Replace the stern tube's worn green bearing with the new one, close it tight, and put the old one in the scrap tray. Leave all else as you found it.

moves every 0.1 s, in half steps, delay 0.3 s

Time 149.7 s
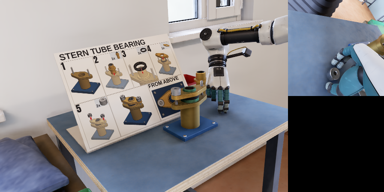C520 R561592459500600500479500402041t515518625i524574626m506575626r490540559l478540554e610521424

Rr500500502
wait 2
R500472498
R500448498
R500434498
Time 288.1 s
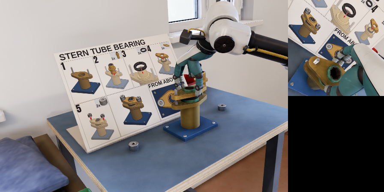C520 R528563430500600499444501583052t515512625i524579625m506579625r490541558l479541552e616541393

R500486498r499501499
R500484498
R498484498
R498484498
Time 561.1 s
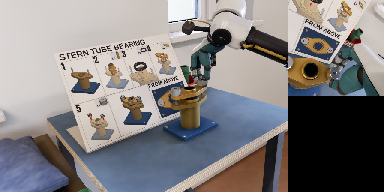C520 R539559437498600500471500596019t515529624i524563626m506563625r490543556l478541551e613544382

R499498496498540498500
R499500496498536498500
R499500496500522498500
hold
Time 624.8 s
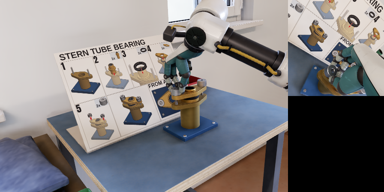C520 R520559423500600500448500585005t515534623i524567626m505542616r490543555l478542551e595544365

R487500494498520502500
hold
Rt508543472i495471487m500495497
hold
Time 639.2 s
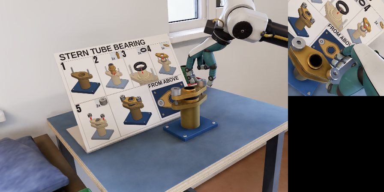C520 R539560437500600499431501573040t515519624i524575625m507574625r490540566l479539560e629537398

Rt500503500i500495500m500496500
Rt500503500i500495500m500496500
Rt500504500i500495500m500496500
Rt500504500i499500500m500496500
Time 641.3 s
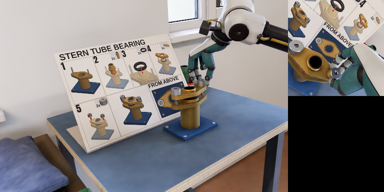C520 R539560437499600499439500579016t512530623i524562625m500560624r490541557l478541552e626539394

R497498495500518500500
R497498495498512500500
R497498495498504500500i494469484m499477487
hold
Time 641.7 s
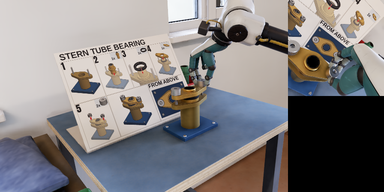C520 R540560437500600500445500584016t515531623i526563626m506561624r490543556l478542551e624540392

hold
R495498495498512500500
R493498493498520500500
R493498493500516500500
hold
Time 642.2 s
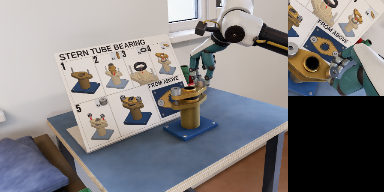C520 R540560437500600500448500585017t514531623i524564626m506561624r490543556l478542551e623541390

hold
R493498495498512502500
R493498495498522502500
Rt514547472
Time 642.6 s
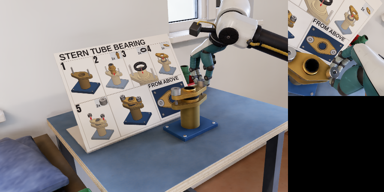C520 R540560437500600501457499590016t511531623i524563626m506562625r490543556l478542551e618543386

R493498495498506500500
hold
hold
R493498495498512502500t515547471
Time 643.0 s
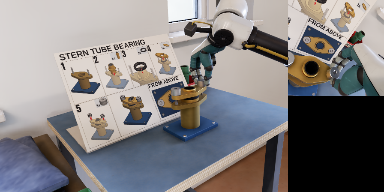C520 R539560437500600501466499594016t509531623i524562625m506562625r490543556l478542551e615544383

R493498495498522502500
R493498495498518500500
hold
Rt519547471m499474486
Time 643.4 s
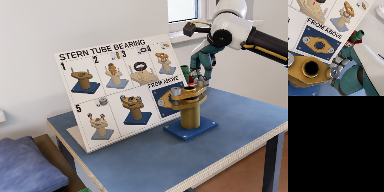C520 R539560437500600500467500594016t510531623i524562625m506562625r490543556l478542551e613544382

hold
R495498495498502502500
R494496497498512502500
R492498497500522500500t520547470i495470485
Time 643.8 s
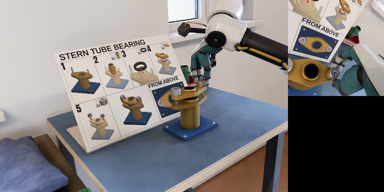C520 R539560437500600500476500597016t508531623i524562625m506563625r490543556l478542551e611544381

R492498497500518500500
hold
Rt523547470
hold
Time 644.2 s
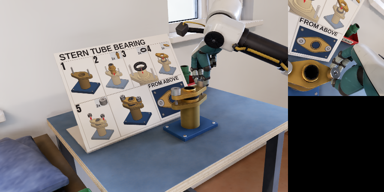C520 R539560437499600500481500598015t508531623i524561625m504562625r490543556l478542551e608544380

R495496495498504500500
R495496495498514500500
R494498497498522500500i495470484m501475485
R495498495500518500500
hold
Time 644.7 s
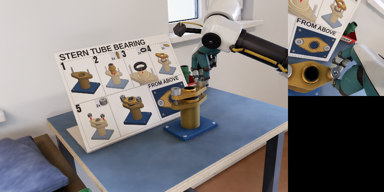C520 R539560437500600500486500599015t507532622i524561625m504562625r490543556l478542551e608544379

hold
R497496495498514500500
R499496496498524500500
R499496496498520500500
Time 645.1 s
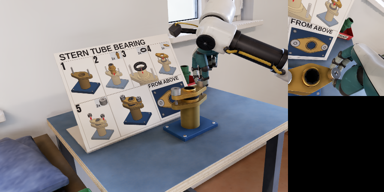C520 R539560437500600501496499600014t505532622i524560625m504563625r490543556l478542551e605544378

hold
R497496495
R495496495500504500500
hold
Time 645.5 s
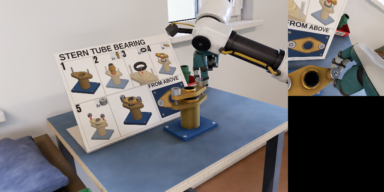C520 R539560437500600500506500600013t504532622i524560625m504562624r490543556l478542551e602544378

hold
R495496495498516500500
R493496495498526500500
R493496495498522500500
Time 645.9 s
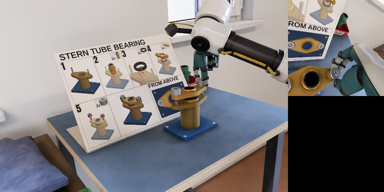C520 R539560437500600501507499600013t504532622i524560625m504561624r490543556l478542551e602544377

R493496495
hold
hold
R493496495500516502500
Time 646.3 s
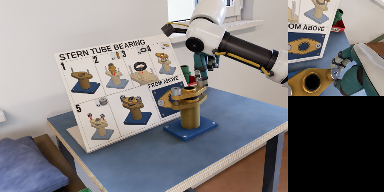C520 R539560437500600500518500598012t502533621i524560625m504562624r490543556l478542551e599544377

R490496497500528502500
R491496495498522500500
R493496495498510500500
Rt529545471m501475485
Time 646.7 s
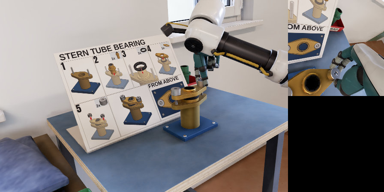C520 R539560437499600501522499598012t502533621i524559624m504562624r490543556l478542551e598543377

hold
Rt523538481i496479490m501481490
Rt509513497i498492497m500493497
R495496493t500499500i501499500m499501500
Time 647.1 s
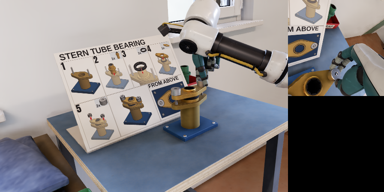C520 R539560438499600501531499595011t500534621i524559624m504561624r490543556l478542551e596543377

R495496493t499497500i503500499m498503500
R497496493t500495500i502502499m499504500
Rt508487502i501508499m500510500r500498504l501498502
Rt511490503i501509500m501511500r500499503l500499503
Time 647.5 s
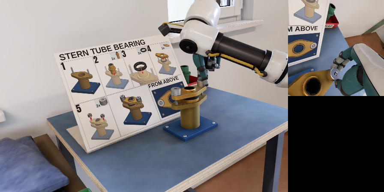C520 R539560437499600501531499595013t500534621i521562625m506562624r490543556l478542551e595543377

Rt511494503i500507501r500498506l500498506
Rt507499502i499501501m501499501r500499504l500499503
Rt504501501m501495501r500500504
Rr500500502l501500502
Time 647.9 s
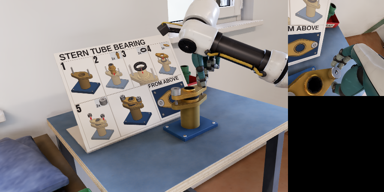C520 R538560437499600500532500595030t504524622i524569624m504571625r490542558l479541552e595543377

R502496498t502501500i500499500r500500502
Rr500500502
Rr500500502l500500502
Rr500499501
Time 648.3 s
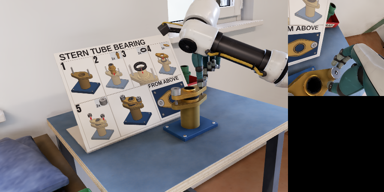C520 R539560437499600500532500595035t514522625i523572626m506572626r490541563l478540556e595543377

Rr500499501
hold
Rt500506500i500495500m500494500
R501498496
Rt500505500i500494500m500494500
Rt500505500i500494500m500494500
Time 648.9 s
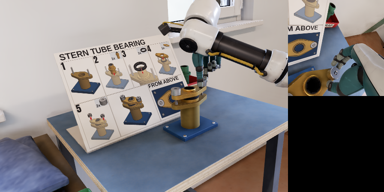C520 R539560437499600500532500595034t515523625i524571626m506571626r490540566l478539560e596543377

Rt500501500i500499500m500498500
Rt500506498i500497499m500497498r500500499l500500499
Rt501511497i499495498m500494497r500500497l500500497
Rt501515496i499493498m500492497l501500497
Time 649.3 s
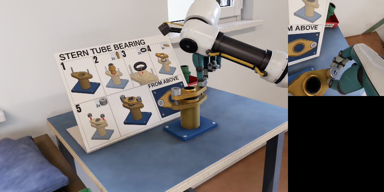C520 R539560437499600500532500595022t515528625i524565626m506565627r490540566l478539560e596543377

R500496498r500500497
Rt501514496i499492498m499491497r500500497l501501498
Rr500500497l501501498
Rr500500497l500500498
Rm500492497r500500497l500500498
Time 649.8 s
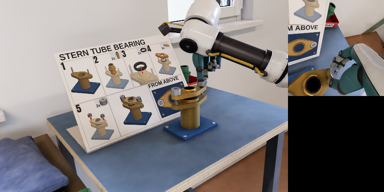C520 R539560437499600500532500595020t515530624i524565625m507565626r490540563l479539557e596543377

R500496498500492500500
R500496498500480500500r500501498l500501498
R500496498500478500500
R500496498500488500500
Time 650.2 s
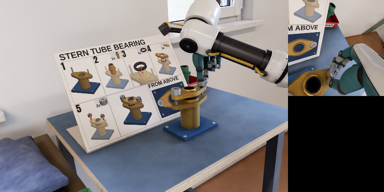C520 R539560437499600500532500595020t515530624i524564625m506564626r490540559l479540554e596543377

Rr499501499l500501499
hold
hold
Rt499514496m500493497r500501499
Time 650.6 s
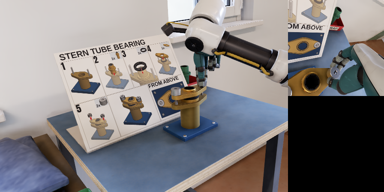C520 R539560437499600500520500598019t517530624i524564625m506564626r490541558l479541552e599544377

R498496498500498500500
R498496498500486500500
R500496498500476500500
R500496498500480500500
Rt497514496r500501499
hold
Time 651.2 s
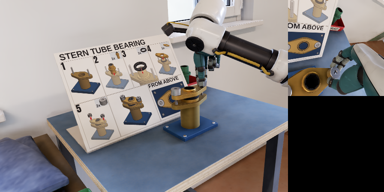C520 R539560437500600500519501598019t517530624i524564625m506564626r490542556l478542551e600544377

hold
R498496498
Rt496511497i499494499m500496499
Rt499504499i500498499m500499499
Rt500499500i500501500m500501500
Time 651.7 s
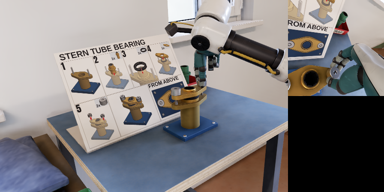C520 R539560437500600499508501600020t518529625i524565626m505564626r490543556l478542551e602544378

Rt500497500i500503500m500503500
Rt500495500i500505500m500505500
Rt498491500i500508500m500509500r500498504l501498502
Rt498494500i500506500m501507500r500499503l500499503
Rt498497500i500503500r500498506l500498506
Rt498500500r500499504
Rl500500503
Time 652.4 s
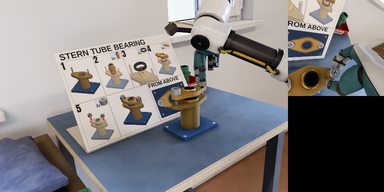C520 R539560437500600499508501600032t518523625i524571626m506570625r490542557l478541552e602544378

Rr500500502l501500502
Rr500500502
Rr500500502
Rr500500502l500500501
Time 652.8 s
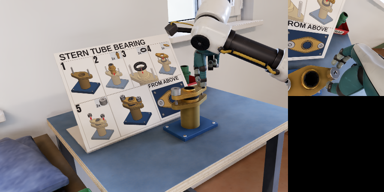C520 R539560437500600499508501600038t515521625i524574626m506574626r490540563l478540558e602544378

Rr500500502
R500498498502496500500
R500498498502484500500
R500496498500472500500
R500496498500464500500
R500496498500464500500
R500498498500462500500
